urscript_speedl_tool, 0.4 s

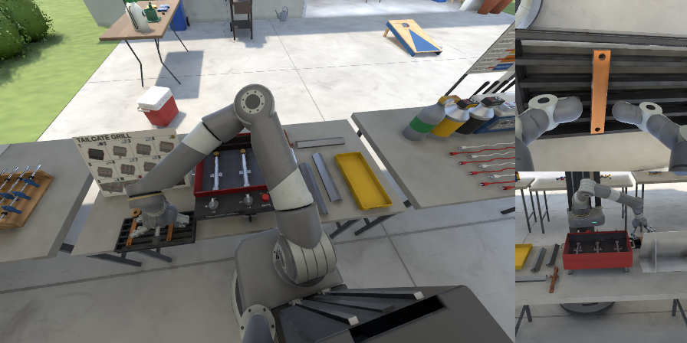R -369 718 226, -17 99 -2, -98 -17 -14, 30, tips 0 -32 159, 30 124 158, 0 22 159, -30 120 161. Base. Head -15 55. Camera 774, 0 82 57, 100 0 0

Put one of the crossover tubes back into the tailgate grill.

speedl(in_tool([0.002, -0.006, 0.023, 0.00, 0.00, 0.00]), a=5)
rq_move(209)
set_thumb([0.000, 0.009, -0.001])
set_index([0.000, 0.004, -0.004])
set_middle([0.000, 0.010, 0.005])
set_ring([0.000, 0.000, 0.000])
set_base([0.000, 0.000, 0.000])
set_head([0.00, 0.00])
